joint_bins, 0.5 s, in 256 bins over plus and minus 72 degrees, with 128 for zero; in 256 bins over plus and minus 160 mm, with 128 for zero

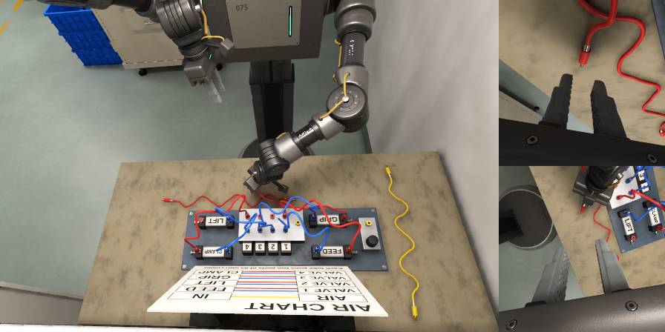R joints 133 28 -94 122 -69 32 -71, 419 -115 493, 11 21 -97, 99 -11 9, 30. L joints 78 -2 -108 69 -58 16 30, 472 -57 87, -28 -30 -91, 74 -67 -1, 22. Torso joints 887. Base. Camera 948 51 1048, -49 -12 -87, -5 99 -11

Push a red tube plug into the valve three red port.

128 128 128 128 128 128 128 70 127 127 127 126 129 128 127 51 128 128 128 128
